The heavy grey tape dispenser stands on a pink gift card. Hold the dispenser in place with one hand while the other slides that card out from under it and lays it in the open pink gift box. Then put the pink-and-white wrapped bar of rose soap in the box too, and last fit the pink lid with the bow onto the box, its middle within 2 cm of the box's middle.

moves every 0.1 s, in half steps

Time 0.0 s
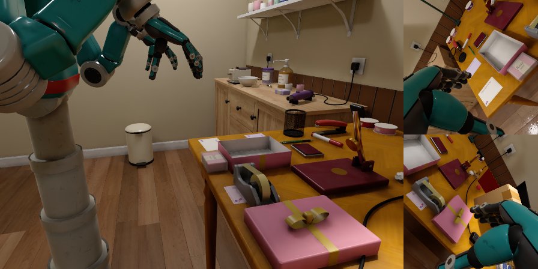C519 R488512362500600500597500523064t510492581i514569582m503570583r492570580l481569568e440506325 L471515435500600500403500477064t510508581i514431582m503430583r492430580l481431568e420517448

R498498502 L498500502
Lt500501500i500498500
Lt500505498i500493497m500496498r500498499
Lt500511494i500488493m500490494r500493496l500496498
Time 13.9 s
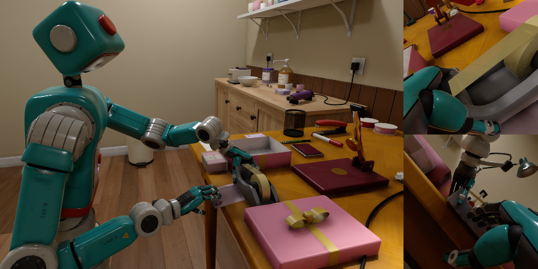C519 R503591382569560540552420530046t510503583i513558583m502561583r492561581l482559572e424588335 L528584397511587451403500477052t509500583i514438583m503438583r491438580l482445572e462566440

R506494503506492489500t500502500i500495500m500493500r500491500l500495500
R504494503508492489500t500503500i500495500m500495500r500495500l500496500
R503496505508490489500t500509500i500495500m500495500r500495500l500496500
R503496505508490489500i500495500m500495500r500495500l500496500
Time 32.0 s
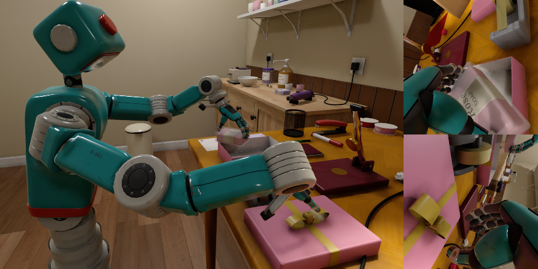C519 R549569350566575506492499600035t510509582i514553583m503553582r491553581l482554572e478550334 L522565431499600499414500551064t510515578i514424578m503424579r492424577l482431567e462551458

L524498504500462500500
L524496504500462500500
L523498506500464500500t499470505i499515504m501513502r500505502
L521500506500464500500
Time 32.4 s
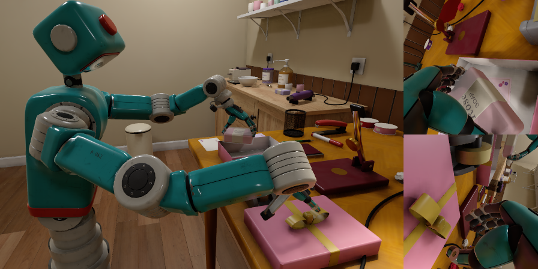C519 R549569350566575506492499600035t510509582i514553583m503553582r491553581l482554572e478550334 L529565431499600499403499525064t509517577i514426579m503426580r492425577l482431567e465549454

L517500505500462498500
L515504505500462498500t501470506r500506502
L516510503500466500500
L516518503500472500500
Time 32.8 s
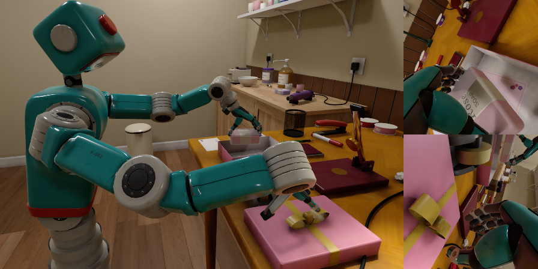C519 R549569350566575506492499600035t510509582i514553583m503553582r491553581l482554572e478550334 L533566432499600499400499498064t510516577i514425579m503426580r492425578l482431567e467547449

L512540504500484500500
L506560503500494500500
L500558502
L496546501
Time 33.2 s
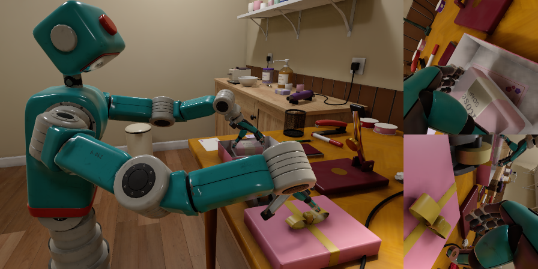C519 R549569350566575506492499600035t510509582i514553583m503553582r491553581l482554572e478550334 L536577432499600499400499490064t511516577i514425579m503426580r492425578l482431567e467550446

L494532501
L494522501
L494510501
L494502501t499476506i499511503m500509501r500505502
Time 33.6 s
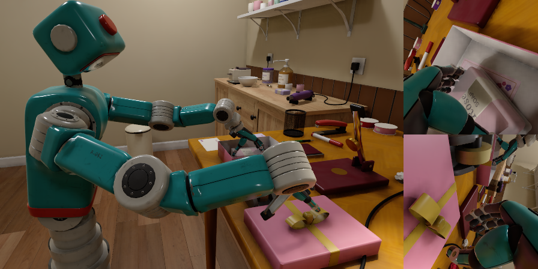C519 R549569350566575506492499600035t510509582i514553583m503553582r491553581l482554572e478550334 L536582432499600499400499491064t511516577i514425579m503426580r492425578l482431567e466553446

Lt499493503i500504502m500503501r500502501
Lt500501499i500499499m500499499r500499499l500499499
Lt500503498i500497498m500497498r500497498l500497498
Lt500505496i500495496m500495496r500495497l500495497
Lt498507493i500491493m500490492r500492494l499489491
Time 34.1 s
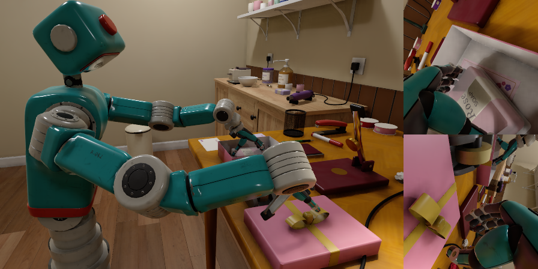C519 R549569350566575506492499600035t510509582i514553583m503553582r491553581l482554572e478550334 L536583432499600499400499491064t511519575i513422576m503422578r491422576l482428566e466553446

Li500493495m500491494r500492494
Lt499502498i500496498m500495497
L494496501t500499500l499497496
L494480501t500499501
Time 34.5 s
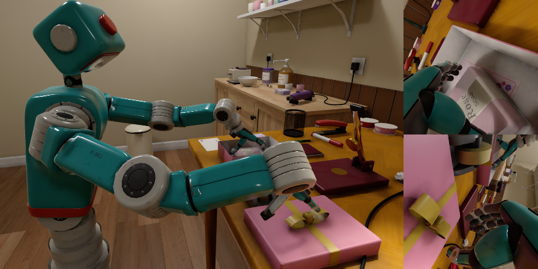C519 R549569350566575506492499600035t510509582i514553583m503553582r491553581l482554572e478550334 L536582432499600499400499491064t510524571i514415572m503414573r491415570l481420558e466553446

L494462501
L493444503
L493434503
L494442501
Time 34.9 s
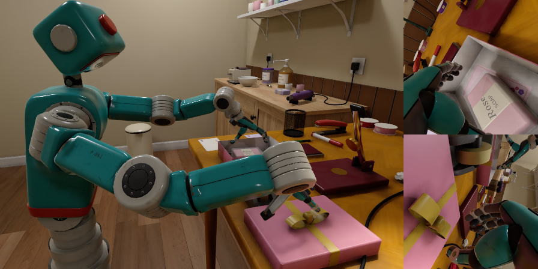C519 R549569350566575506492499600035t510509582i514553583m503553582r491553581l482554572e478550334 L536572433500600499400499491064t510523571i513415572m503415573r491414570l481420558e467548446

L494458501
L494476501
hold
hold
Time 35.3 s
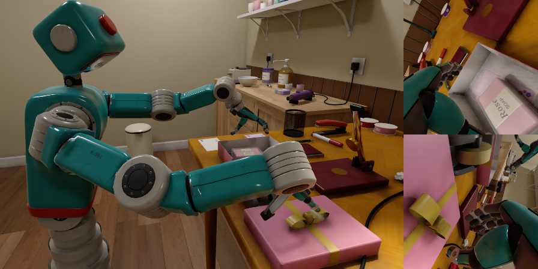C519 R549569350566575506492499600035t510509582i514553583m503553582r491553581l482554572e478550334 L536566433499600499400499491064t510523571i513415572m503415573r491414570l480419557e468544445

hold
hold
hold
L492500501
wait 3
R494510501498498498500 L481494517500504500500
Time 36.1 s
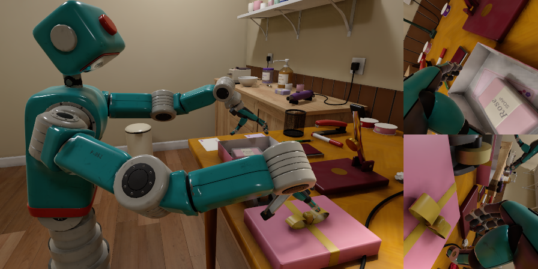C519 R549569350566575506492499600035t510509582i514553583m503553582r491553581l482554572e478550334 L536566433499600499400499491064t510523571i513415572m503415573r491414570l480419557e468545446

R494524501498496498500 L466488537500510498500e485512552
R493528503500496500500 L452482557500514498500
R493528503500496500500 L442478569500518500500
R491528503498494498500 L436476579500522500500
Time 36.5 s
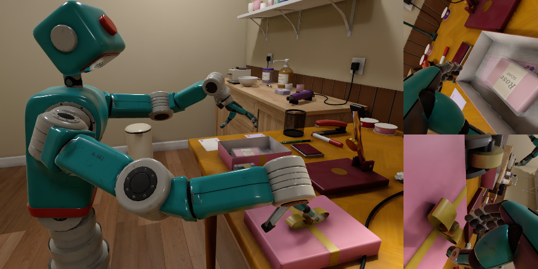C519 R549575350566574507489500599035t510509582i514553583m503553582r491553581l482554572e478552335 L528563443500600499400500500064t510523571i513415572m503415573r491414570l480419557e462548460

R491526503t500505500i500495500m500496500r500495500l500494500 L436476581500522500500
R494516501 L436476581500522500500
R494504501i500495500m500496500r500495500 L436476581500522500500
Rt500504500i500495500m500496500r500494500l500495500 L438476579500522500500
